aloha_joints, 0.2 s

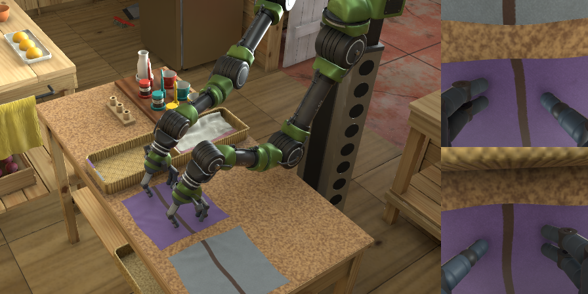R joints -38 55 38 -14 -57 -155, 676 216 25, -4 1 -100, -96 -29 3, 60, tips 0 -39 146, 12 38 147, -12 38 147. L joints 17 25 93 8 -80 169, 635 380 25, -3 -1 -100, 100 8 -4, 59, tips 0 39 146, 12 -38 147, -12 -37 147. Torso joints 511. Base. Camera 986 1447 1183, -31 -73 -61, -93 36 3
[0.305, 0.432, 1.617, 0.142, -1.398, 2.947, 0.47, 0.000, 0.039, 0.146, 0.012, -0.038, 0.147, -0.012, -0.037, 0.147, -0.657, 0.966, 0.661, -0.244, -0.999, -2.701, 0.48, 0.000, -0.039, 0.146, 0.012, 0.038, 0.147, -0.012, 0.038, 0.147, 0.511, 0.000, 0.000, 0.000]

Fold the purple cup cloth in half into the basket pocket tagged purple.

[0.304, 0.423, 1.594, 0.143, -1.366, 2.943, 0.47, 0.000, 0.039, 0.145, 0.012, -0.039, 0.147, -0.012, -0.038, 0.147, -0.658, 0.987, 0.581, -0.260, -0.945, -2.683, 0.48, 0.000, -0.040, 0.146, 0.012, 0.039, 0.147, -0.012, 0.038, 0.147, 0.511, 0.000, 0.000, 0.000]
